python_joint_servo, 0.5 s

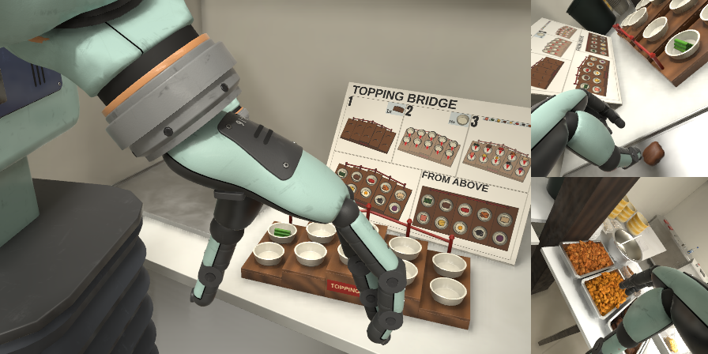R joints 78 81 -67 138 -143 92 -127, 389 -209 374, 0 0 -100, 100 0 0, 81, tips 13 -10 103, 18 89 104, 3 89 105. L joints -43 88 -14 97 16 5 61, 205 567 84, 0 0 -100, -100 4 0, 18, tips 13 -17 104, 13 -61 105, 5 -36 62. Torso joints 415. Base. Camera 420 -430 557, -18 89 -43, 98 20 0
right.servo_j([1.364, 1.417, -1.166, 2.412, -2.501, 1.602, -2.225])
right.gripper.move(0.081)
right.move_thumb(0.013, -0.010, 0.103)
right.move_index(0.018, 0.089, 0.104)
right.move_middle(0.003, 0.089, 0.105)
left.servo_j([-0.753, 1.542, -0.236, 1.689, 0.274, 0.096, 1.067])
left.gripper.move(0.018)
left.move_thumb(0.013, -0.017, 0.104)
left.move_index(0.013, -0.061, 0.105)
left.move_middle(0.005, -0.036, 0.062)
torso.move(0.415)
base.move(0.000, 0.000, 0.000)

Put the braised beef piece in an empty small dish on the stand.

right.servo_j([1.364, 1.417, -1.166, 2.412, -2.502, 1.603, -2.225])
left.servo_j([-0.569, 1.451, -0.423, 1.561, 0.222, 0.138, 1.038])
left.gripper.move(0.019)
left.move_thumb(0.013, -0.017, 0.105)
left.move_middle(0.005, -0.036, 0.063)
